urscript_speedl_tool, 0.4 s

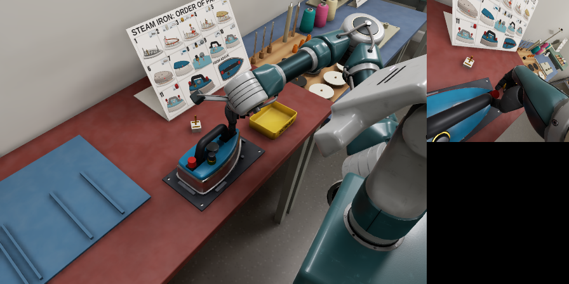R 52 599 634, 0 100 2, 0 -2 100, 11, tips 17 28 125, 15 65 125, 6 44 74, -10 40 66, -21 39 60. Base. Camera 707, 0 72 69, 100 0 0

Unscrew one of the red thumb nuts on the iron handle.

speedl(in_tool([-0.001, -0.001, 0.000, 0.01, 0.00, -0.28]), a=5)
rq_move(232)
set_thumb([-0.008, -0.001, -0.003])
set_index([0.000, 0.000, 0.000])
set_middle([0.000, 0.000, 0.000])
set_ring([0.000, 0.000, 0.000])
set_little([0.000, 0.000, 0.000])
set_base([0.000, 0.000, 0.000])
